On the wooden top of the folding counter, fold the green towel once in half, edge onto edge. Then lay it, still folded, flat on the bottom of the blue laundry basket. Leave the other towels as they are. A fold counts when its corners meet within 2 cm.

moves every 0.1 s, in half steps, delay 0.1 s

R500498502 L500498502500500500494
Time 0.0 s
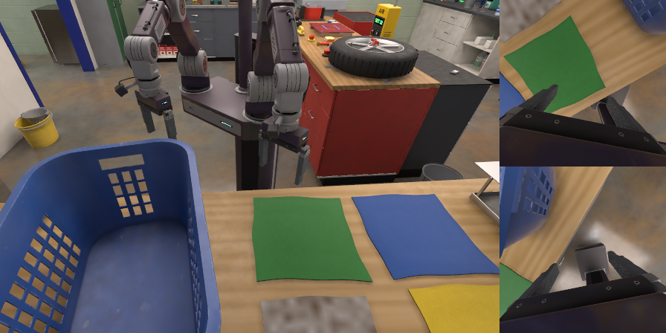C539 R428621433500600500424500565110e435536494 L521624394500600500424500565110e514527450

L498500494498494500500
L494504480498484500485
L491506467496476500500
R498500502 L490508455494470502491
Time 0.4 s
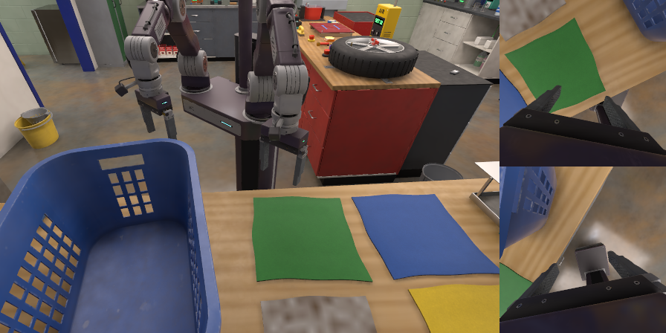C539 R428620433500600500424500565110e435536494 L520625390500600499419500559095e514527448

L490510449494466502500
L490510449494464502491
L490508451492464503500
L490508451492464503491
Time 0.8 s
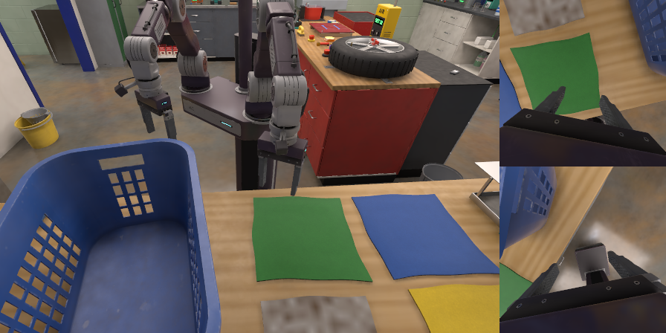C539 R428621433500600500424500565110e435536494 L518628378499600495406501534077e514532439

L490508451494464501500
L490510451494464501494
L490508455494468502500
L493506460494474502500
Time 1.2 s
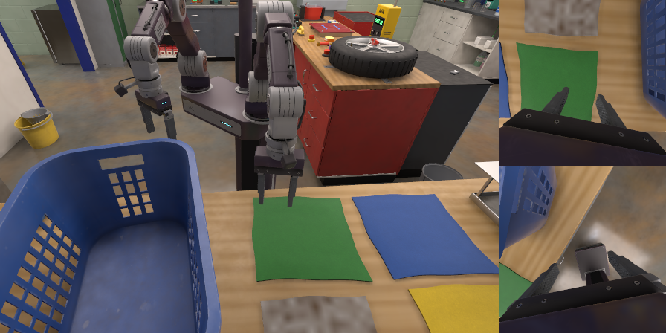C539 R428621433500600500424500565110e435536494 L516630367500600492400500508062e513537432

R500498504 L496504474494484501500
L497500492496492500500
L500496502498498500500
L500496504
